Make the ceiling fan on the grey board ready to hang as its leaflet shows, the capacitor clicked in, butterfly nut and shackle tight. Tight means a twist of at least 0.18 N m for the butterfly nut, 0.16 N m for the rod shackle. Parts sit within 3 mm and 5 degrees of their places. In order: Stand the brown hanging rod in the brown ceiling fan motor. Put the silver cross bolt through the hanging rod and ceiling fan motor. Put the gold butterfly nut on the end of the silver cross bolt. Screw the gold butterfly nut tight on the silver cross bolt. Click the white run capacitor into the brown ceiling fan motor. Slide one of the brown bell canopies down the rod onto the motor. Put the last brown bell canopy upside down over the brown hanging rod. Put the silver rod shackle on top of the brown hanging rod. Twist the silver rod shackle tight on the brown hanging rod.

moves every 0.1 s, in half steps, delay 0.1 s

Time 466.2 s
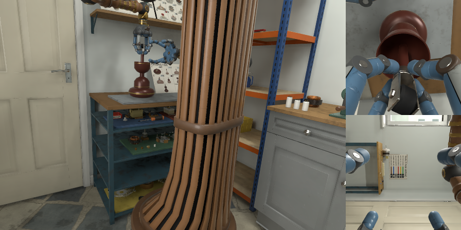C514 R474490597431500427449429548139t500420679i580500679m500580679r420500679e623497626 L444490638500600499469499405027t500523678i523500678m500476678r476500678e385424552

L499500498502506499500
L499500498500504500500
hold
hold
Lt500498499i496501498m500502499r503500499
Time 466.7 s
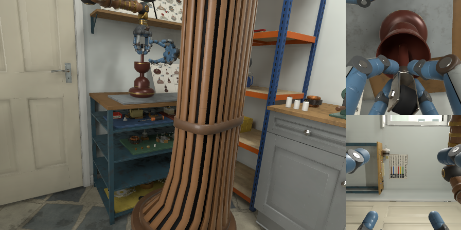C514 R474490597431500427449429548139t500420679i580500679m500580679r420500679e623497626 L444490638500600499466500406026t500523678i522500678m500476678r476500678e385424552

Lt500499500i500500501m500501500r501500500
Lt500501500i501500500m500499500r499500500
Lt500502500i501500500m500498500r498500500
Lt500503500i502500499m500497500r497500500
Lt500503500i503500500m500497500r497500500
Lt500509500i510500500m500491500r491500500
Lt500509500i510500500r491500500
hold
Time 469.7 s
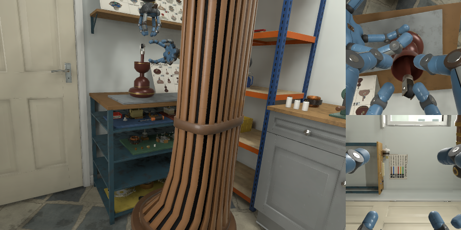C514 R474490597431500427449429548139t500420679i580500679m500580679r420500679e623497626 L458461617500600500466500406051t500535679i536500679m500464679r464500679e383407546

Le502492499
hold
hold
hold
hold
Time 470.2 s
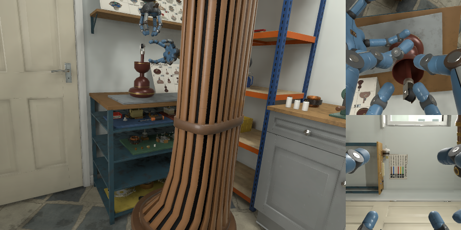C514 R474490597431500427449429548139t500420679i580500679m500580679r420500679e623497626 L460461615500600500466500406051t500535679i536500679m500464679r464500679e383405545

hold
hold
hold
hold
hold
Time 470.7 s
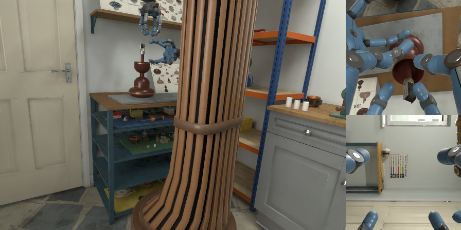C514 R474490597431500427449429548139t500420679i580500679m500580679r420500679e623497626 L460461615500600499466500406051t500535679i536500679m500464679r464500679e383406546

hold
hold
hold
hold
hold
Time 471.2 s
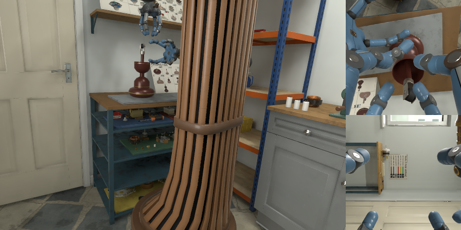C514 R474490597431500427449429548139t500420679i580500679m500580679r420500679e623497626 L460461615500600499466500406051t500535679i536500679m500464679r464500679e383406546

done
